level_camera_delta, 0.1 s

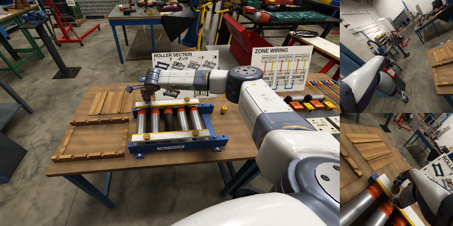R -120 524 585, 1 100 0, -43 0 90, 38, tips 15 20 124, 23 73 125, 7 73 125, -10 40 66, -21 39 60. L -530 171 88, -19 91 38, 41 42 -81, 96, tips 15 12 123, 21 -106 124, 4 -106 125, -13 -107 122, -28 -104 102. Base. Camera 656, 0 72 69, 100 0 0

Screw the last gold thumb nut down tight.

R501499501500457501500t500499500i501501499m500500500r500500500l500500500 L500501500500500500500 B500500500
